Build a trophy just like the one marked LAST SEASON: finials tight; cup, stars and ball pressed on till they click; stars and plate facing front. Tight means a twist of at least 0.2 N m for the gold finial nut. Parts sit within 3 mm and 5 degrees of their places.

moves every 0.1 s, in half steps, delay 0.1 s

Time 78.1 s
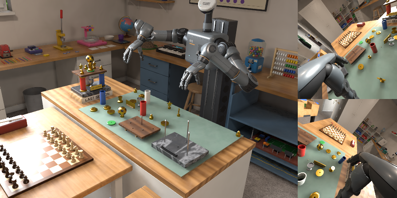C524 R478630702500600500415500447096t517487622i529606624m506607625r482607621e495607802 L560639614501600501585499553096t517513622i529394623m506393625r482393621e651644641

hold
R500496500 L500496500
R500484500e500484500 L500484500e500484500
R500468500e500466500 L500468500e501466502
R501454502e500456500 L501454502e500456500
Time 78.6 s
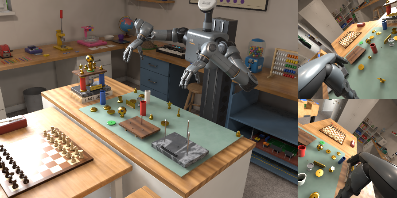C524 R478627702500600500415500447096t517487622i529606624m506607625r482607621e495605802 L560636614501600501585499553096t517513622i529394623m506393625r482393621e651643641

R501448502e499454498 L501448502e498454497
R500450500e499454498 L500450500e498456497
R500456500e500456500 L500456500e499458498
R500460500e500460500 L500460500e500460500
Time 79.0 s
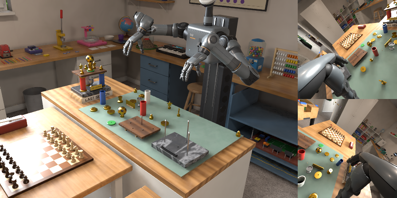C524 R478616702500600500415500447096t517487622i529606624m506607625r482607621e495595802 L560625614501600501585499553096t517513622i529394623m506393625r482393621e651633640

R500460500e500462500 L500460500e500460500
R500460500e500462500 L500460500e500460500
R500462500e500460500 L500460500e500460500
R500468500e501462502 L500466500e502464503
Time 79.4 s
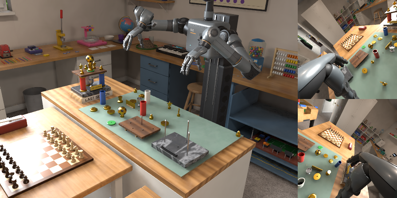C524 R478606702500600500415500447096t517487622i529606624m506607625r482607621e495584802 L560615614501600501585499553096t517513622i529394623m506393625r482393621e651622640

R500480500e501472504 L500480500e504474507
hold
hold
hold
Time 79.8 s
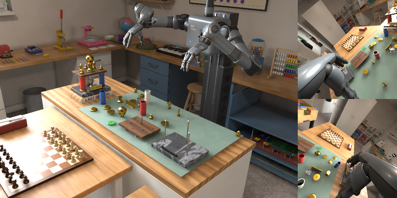C524 R478604702500600500415500447096t517487622i529606623m506607625r482607621e495580802 L560613614501600501585499553096t517513622i529394623m506393625r482393621e651618641

hold
hold
R501498502 B500500501
B501500505
B501500512
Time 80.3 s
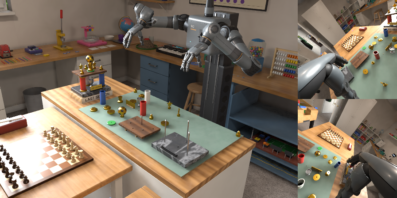C524 R478604702500600500415500447096t517487622i529606623m506607625r482607621e495581802 L561613614501600501585499553096t517513622i529394623m506393625r482393621e651618641

B502500519
B503500526
L503500498 B503500532
R501500497 B503500538
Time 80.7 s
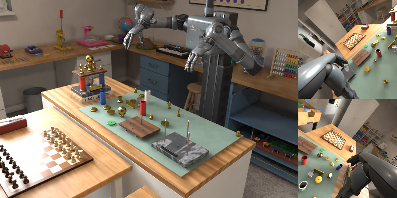C524 R480604695500600500418500443096t517487622i529606623m506607625r482607621e492581796 L567612611501600501582499557096t517513622i529394623m506393625r482393621e656618642

L503500501 B504500542
R502498499 B505500547
B506500553
B506500558
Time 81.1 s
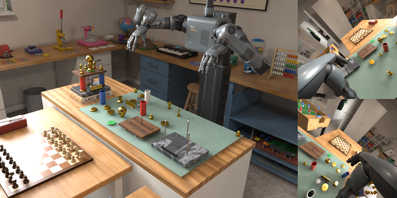C524 R488604677500600500426500433096t517487622i529606623m506607625r482607621e487581778 L585613605501600501574499567096t517513622i529394623m506393625r482393621e669618648

R502500499 B507500562
L503500501 B507500567
B507501571
B508501575
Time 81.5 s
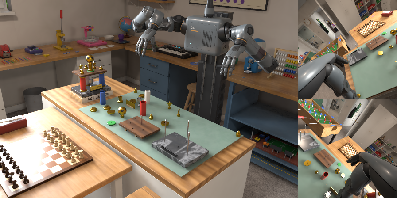C524 R505604649500600500442500419096t517487622i529606623m506607625r482607621e482581744 L615613600501600501558499581096t517513622i529394623m506393625r482393621e691619662

B508501577
R502500499 B508501579
B509501581
B509501583
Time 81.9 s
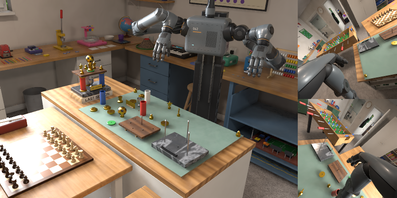C524 R527604627500600500460500408096t517487622i529606624m506607625r482607621e484581719 L645613602500600501540499592096t517513622i529394623m506393625r482393621e704619676

B509501584
B509501585
L501498502 B508501584
B508501584
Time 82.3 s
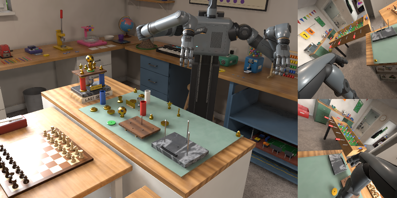C524 R560604606500600500485500401096t517487622i529606623m506607625r482607621e495580685 L680613612500600501516499599096t517513622i529394623m506393625r482393621e718619698

B509501583
B509501581
B508501579
B508501576
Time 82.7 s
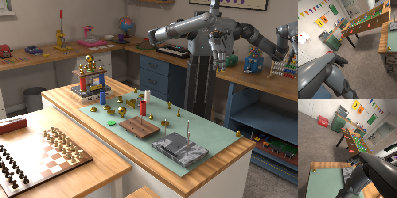C524 R596604595500600500510500401096t517487622i529606623m506607625r482607621e514580654 L711612631500600501490499600096t517513622i529394623m506393625r482393621e727619724

B508501573
B507501570
B506501566
B506501562
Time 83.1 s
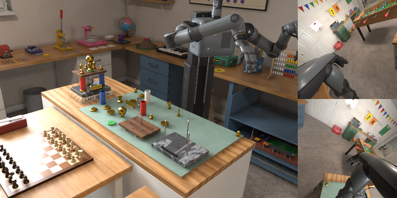C524 R630604593500600500532500405096t517487622i529606623m506607625r482607621e536580632 L734613654500600501468499595096t517513622i529394623m506393625r482393621e728619748

B506501557
R497500499 B506501553
L499500498 B505501547
B504501542
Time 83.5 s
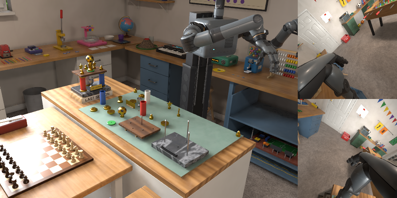C524 R657604597500600500549500413096t517487622i529606624m506607625r482607621e558580618 L748613676499600501451499587096t517513622i529394623m506393625r482393621e725619767

B503501536
B503501531
R497498499 B503501525
L499500498 B502501518
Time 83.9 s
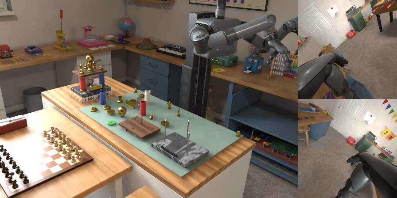C524 R674604602500600500559500419096t517487622i529606623m506607625r482607621e573581612 L755613691499600501441499581096t517513622i529394623m506393625r482393621e722618779

L498500497 B501501511
R497500499 B500501506
B504501502
B515501500
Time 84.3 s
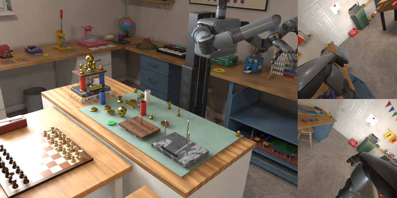C524 R679604604500600500562500421096t517487622i529606623m506607625r482607621e578580610 L757613696499600501438499579096t517513622i529394623m506393625r482393621e720618783

B528501498
L509506492 B540500494
B550500491
B557499493
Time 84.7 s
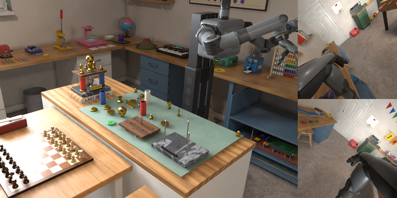C524 R687603597500600500563500422096t517487622i529606623m506607625r482607621e586580601 L764612690500600500437500578096t517513622i529394623m506393625r482393621e727618776

B560499494
B560499495
B556499496
B549499497
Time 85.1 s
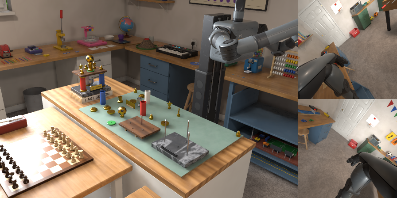C524 R703604575500600500562500422096t517487622i529606623m506607625r482607621e601580580 L780613667499600501438499578096t517513622i529394623m506393625r482393621e743618755

B540499497
B529499498
B516499499
B505499499
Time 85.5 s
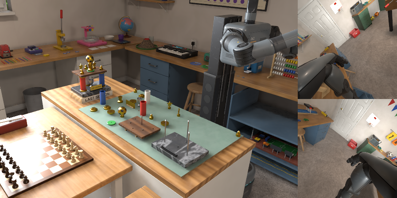C524 R714604559500600501562501421096t517487622i529606623m506607625r482607621e612580566 L792613651499600501438499579096t517513622i529394623m506393625r482393621e756618738

B500499496
B500499489
B502499480
R500504493 L502502492 B503499472
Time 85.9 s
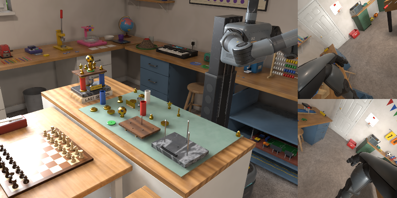C524 R710603558500600500560500420096t517487622i529606623m506607625r482607621e608580566 L791612648499600500440499580096t517513622i529394623m506393625r482393621e757618734

B504499465
B504499459
L497498502 B505499453
R497498502 B506499448
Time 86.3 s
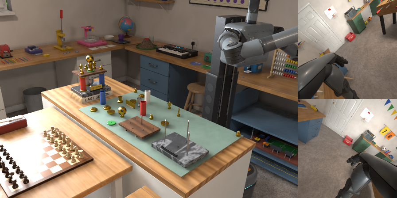C524 R699604550500600500552500414096t517487622i529606623m506607625r482607621e598580569 L787613632499600501448499586096t517513622i529394623m506393625r482393621e762618723

B506499443
B506498438
L499500498 B507498433
L497498499 B508498429
